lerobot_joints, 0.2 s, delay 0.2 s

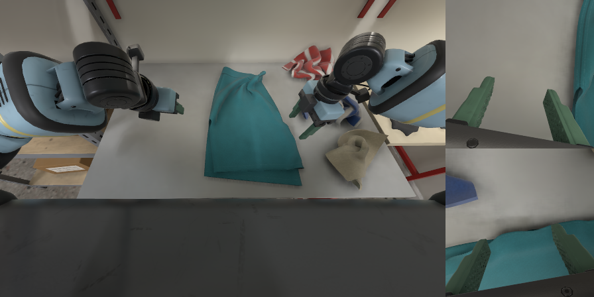R joints 106 53 -73 111 85 -92 -43, 487 -239 808, -1 10 -99, -99 -17 -1, 74. L joints 101 43 -66 129 53 -96 -112, 505 156 859, 50 -7 -86, -13 -99 0, 60. Torso joints 310. Base. Head 0 63. Camera 207 0 1191, 46 0 -89, 0 -100 0
{"right_j1.pos": 105.8, "right_j2.pos": 52.6, "right_j3.pos": -73.0, "right_j4.pos": 111.5, "right_j5.pos": 84.9, "right_j6.pos": -92.0, "right_j7.pos": -42.7, "right_grip.pos": 67, "left_j1.pos": 101.2, "left_j2.pos": 42.8, "left_j3.pos": -66.1, "left_j4.pos": 128.7, "left_j5.pos": 53.3, "left_j6.pos": -96.3, "left_j7.pos": -112.1, "left_grip.pos": 54, "t1.pos": 310.4, "forward.pos": 0.0, "left.pos": 0.0, "turn_left.pos": 0.0, "pan.pos": 0.1, "tilt.pos": 62.9}

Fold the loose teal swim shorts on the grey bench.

{"right_j1.pos": 101.0, "right_j2.pos": 63.5, "right_j3.pos": -69.6, "right_j4.pos": 121.0, "right_j5.pos": 92.5, "right_j6.pos": -81.1, "right_j7.pos": -40.0, "right_grip.pos": 51, "left_j1.pos": 101.3, "left_j2.pos": 42.8, "left_j3.pos": -66.1, "left_j4.pos": 128.7, "left_j5.pos": 53.4, "left_j6.pos": -96.3, "left_j7.pos": -112.1, "left_grip.pos": 54, "t1.pos": 310.0, "forward.pos": 0.0, "left.pos": 0.0, "turn_left.pos": 0.0, "pan.pos": 0.1, "tilt.pos": 62.8}
